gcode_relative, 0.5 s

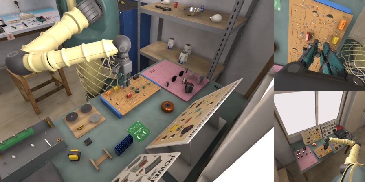R 422 -565 98, 0 1 -100, -84 55 0, 17. Base. Camera 644 -1177 629, -18 71 -68, 97 24 0

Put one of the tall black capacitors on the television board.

G91 G1 X-5.4 Y-6.4 Z-26.5 A0.0 B0.0 C0.0 S11.0
